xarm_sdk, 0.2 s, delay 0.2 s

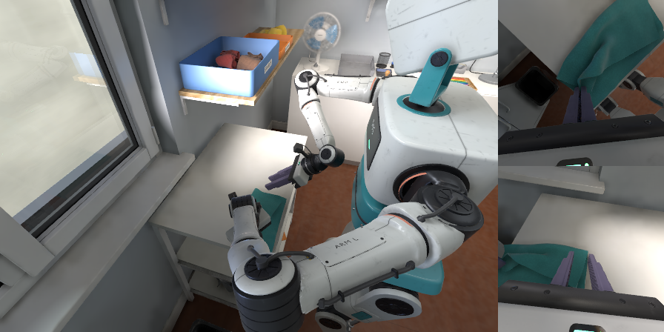R 411 -60 882, 73 0 -68, -1 -100 0, 34. L 403 169 804, -3 -19 -98, -56 -81 17, 3. Base. Camera 254 578 1545, 27 -70 -66, -94 -34 -2
right.set_servo_cartesian([411.0, -60.5, 881.6, -179.9, -47.0, -0.4])
right.set_gripper_position(227)
left.set_servo_cartesian([402.5, 169.4, 804.4, 170.2, -4.7, -33.8])
left.set_gripper_position(19)
base.move(0.0, 0.0, 0.0)

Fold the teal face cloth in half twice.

right.set_servo_cartesian([401.9, -61.6, 869.2, -180.1, -38.6, -0.3])
right.set_gripper_position(78)
left.set_servo_cartesian([402.1, 168.5, 820.2, 172.7, -4.3, -44.6])
left.set_gripper_position(35)
